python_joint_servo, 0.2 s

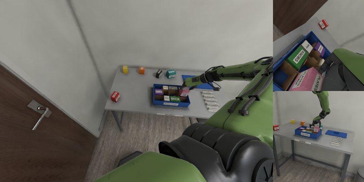R joints -54 100 68 46 43, 387 -569 130, 22 -15 -96, 51 86 -1, 31, tips 16 15 125, 15 77 125, 6 45 66, -10 41 59. Torso joints 779. Base. Head -25 52. Camera 118 -32 707, 56 -26 -79, -42 -91 0
arm.servo_j([-0.936, 1.743, 1.185, 0.801, 0.749])
arm.gripper.move(0.031)
arm.move_thumb(0.016, 0.015, 0.125)
arm.move_index(0.015, 0.077, 0.125)
arm.move_middle(0.006, 0.045, 0.066)
arm.move_ring(-0.010, 0.041, 0.059)
torso.move(0.779)
base.move(0.000, 0.000, 0.000)
head.move(-0.438, 0.909)

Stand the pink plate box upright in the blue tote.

arm.servo_j([-0.934, 1.743, 1.184, 0.803, 0.750])
arm.gripper.move(0.016)
arm.move_thumb(0.016, 0.022, 0.124)
arm.move_index(0.016, 0.072, 0.125)
torso.move(0.773)
